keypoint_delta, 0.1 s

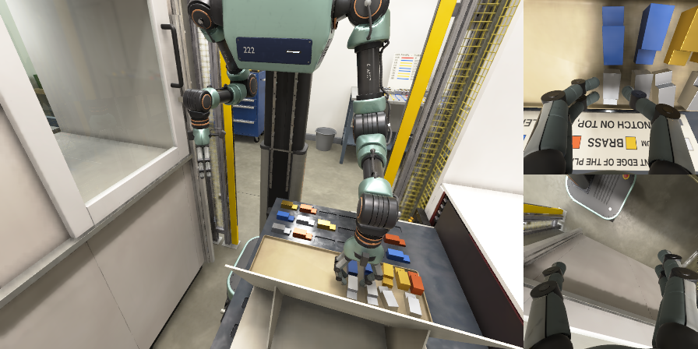R -204 427 793, 0 100 0, 22 0 -98, 126, tips 0 -75 146, 12 74 147, -12 74 147. L 256 564 412, 0 100 0, 95 0 -32, 32, tips 0 25 146, 12 -24 147, -12 -24 147. Base. Camera 620, 1 51 86, 100 -2 0

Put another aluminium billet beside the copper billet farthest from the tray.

R500500500t500500500i500500500m500500500 L500512501504501498495501500t500500500i500500500m500501500 B500500500
